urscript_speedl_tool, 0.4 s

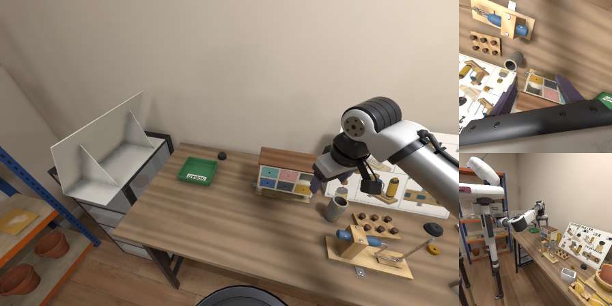R 267 379 317, 10 98 18, -94 16 -30, 78. Base. Camera 616, 0 65 76, 100 0 0

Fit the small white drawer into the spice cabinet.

speedl(in_tool([0.181, -0.185, -0.058, 0.01, 0.10, -0.73]), a=5)
rq_move(74)
set_base([0.000, 0.000, 0.000])
